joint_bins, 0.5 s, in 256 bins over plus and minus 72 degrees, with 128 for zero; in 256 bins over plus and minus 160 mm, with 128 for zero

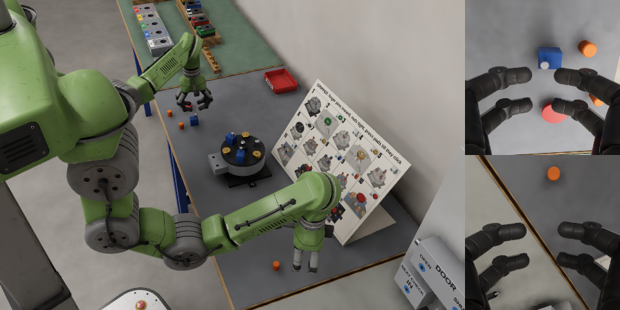R joints 30 -7 44 81 107 163 36, 425 -398 99, 0 0 -100, 76 65 0, 29, tips 18 -23 130, 18 23 131, -18 23 131, -18 -22 130. L joints 12 29 17 56 135 128 95, 607 305 61, 0 0 -100, -89 46 0, 20, tips 18 18 130, 18 -18 131, -18 -18 130, -18 18 131. Torso joints 795. Base. Camera -75 -721 1012, 46 55 -70, 76 -65 -1

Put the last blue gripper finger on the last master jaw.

128 128 128 128 128 128 128 59 128 128 128 128 128 128 128 128 128 128 128 128 128 129 122 127 134 118 134 45 128 128 128 128 128 128 128 128 128 128 129 128 128 128 128 128
